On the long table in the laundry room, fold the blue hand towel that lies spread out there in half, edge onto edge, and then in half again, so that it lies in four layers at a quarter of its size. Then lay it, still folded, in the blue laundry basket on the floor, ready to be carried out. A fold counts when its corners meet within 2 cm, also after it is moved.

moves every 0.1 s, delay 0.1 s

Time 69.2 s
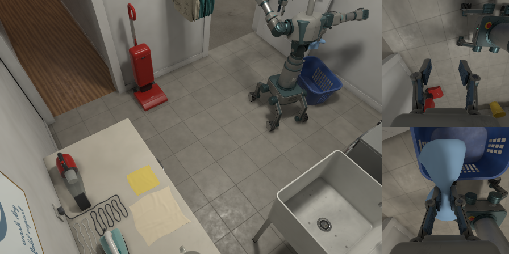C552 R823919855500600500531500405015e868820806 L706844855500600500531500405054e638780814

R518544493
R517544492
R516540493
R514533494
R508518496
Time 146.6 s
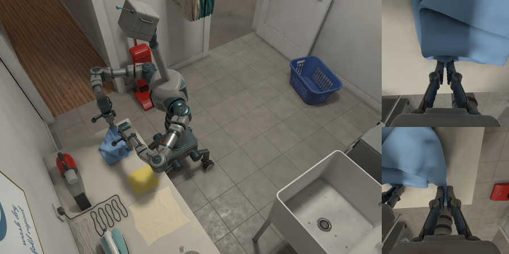C552 R365857525500600500447500585004e338811600 L397881498500600500452500588005e452828441

R507488509 L514470499500498500500
R507487510500499500500 L516463495499496500500
R507488510e500492505 L515464493500496500500
R506490509500499500500 L513469494500497499500
R503494506 L508481497500498499500
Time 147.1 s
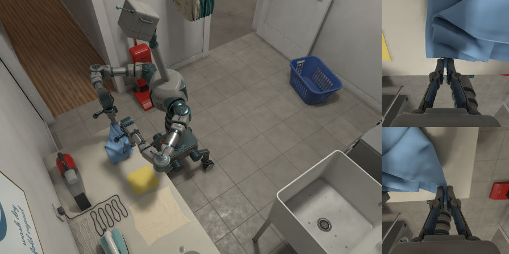C552 R368851530500600500446500584004e338808603 L404865495499600500448500585005e457821438

R501497503 L503492500
hold
hold
hold
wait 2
R502488503 L500483497
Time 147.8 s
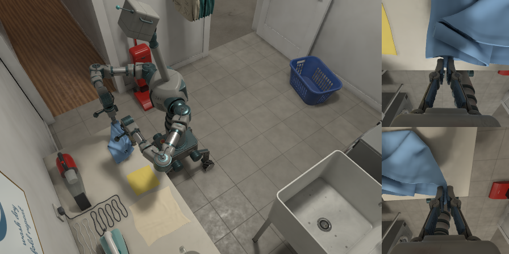C552 R369851530500600500446500584004e338807604 L405862495500600500447500585005e459819438

R503477504 L500467494500499500500
R504470505 L500458493
R504469506 L500456492e502476501
R502467504e504480501 L499454491e505466502
R500465503e506472502 L497454491e506462503
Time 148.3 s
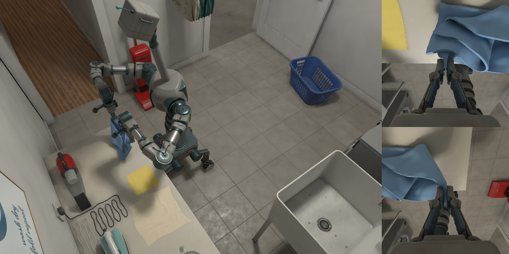C552 R370840532500600499446500584004e339802604 L405847491500600500446500584005e460811437

R498464501e507472501 L495455490e506463507
R495463499e509473501 L493455490e504464507
R492462497e510472499 L490455489e503465510
R490461496e512470499 L489456489499499500500e500467512
R489461494e515468498 L488457489e499468513
